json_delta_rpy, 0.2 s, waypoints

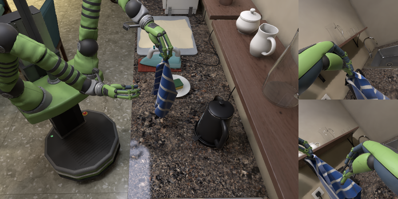R 581 151 274, 55 83 -12, 80 -47 36, 44, tips 15 10 146, 23 69 144, 6 69 144. L 638 271 418, 57 -5 -82, -82 7 -57, 0, tips 13 -36 146, 22 -45 142, 6 -48 143. Camera 1096 -303 991, -45 47 -76, 72 70 1

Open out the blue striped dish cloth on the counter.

{"right": {"position": {"x": 2.6, "y": 19.3, "z": 18.4}, "rotation": {"roll": 7.0, "pitch": 4.9, "yaw": -4.9}, "grip": 0.30, "thumb": {"thumb_x": 0.0, "thumb_y": 4.5, "thumb_z": 0.0}, "index": {"index_x": 0.0, "index_y": -5.0, "index_z": 0.0}, "middle": {"middle_x": 0.6, "middle_y": -5.0, "middle_z": 0.0}}, "left": {"position": {"x": 0.0, "y": -0.4, "z": 0.2}, "thumb": {"thumb_x": 4.2, "thumb_y": -30.7, "thumb_z": -5.4}, "index": {"index_x": -3.0, "index_y": 13.8, "index_z": -7.0}, "middle": {"middle_x": -0.4, "middle_y": 8.1, "middle_z": -3.5}}}
